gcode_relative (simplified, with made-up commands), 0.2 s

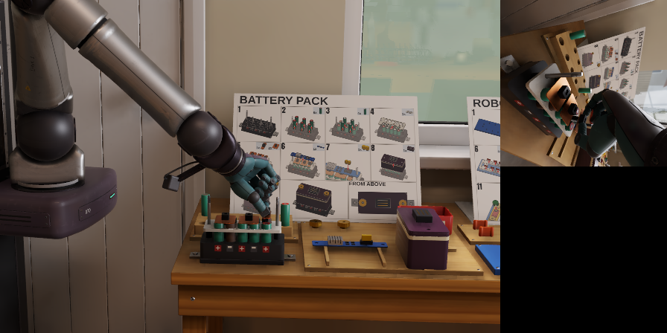R 501 12 81, 63 10 -77, -16 99 0, 5, tips 18 32 106, 18 61 108, 6 44 70, -10 40 62, -21 39 57. Base. Camera 734 -1326 475, -20 96 -22, 98 20 1

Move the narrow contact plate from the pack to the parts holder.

G91 G1 X2.2 Y1.2 Z32.9 A0.0 B0.0 C0.0 S0.0
M100 (middle) 0.0 0.0 -1.6
M100 (ring) 0.1 -0.1 -1.5
M100 (little) -0.4 0.1 -1.6
